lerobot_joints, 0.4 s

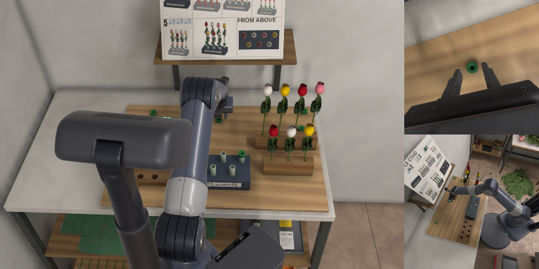R joints 51 66 56 4 36 -9, 488 -521 851, 27 -26 -93, -71 -71 0, 42. Torso joints 529. Base. Camera -423 293 2014, 54 -43 -72, -66 -75 -5
{"j1.pos": 51.4, "j2.pos": 65.8, "j3.pos": 55.9, "j4.pos": 4.3, "j5.pos": 36.4, "j6.pos": -9.4, "grip.pos": 38, "t1.pos": 528.8, "forward.pos": 0.0, "left.pos": 0.0, "turn_left.pos": 0.0}

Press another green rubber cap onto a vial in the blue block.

{"j1.pos": 51.4, "j2.pos": 66.7, "j3.pos": 55.2, "j4.pos": 4.3, "j5.pos": 36.2, "j6.pos": -9.3, "grip.pos": 38, "t1.pos": 528.8, "forward.pos": 0.0, "left.pos": 0.0, "turn_left.pos": 0.0}
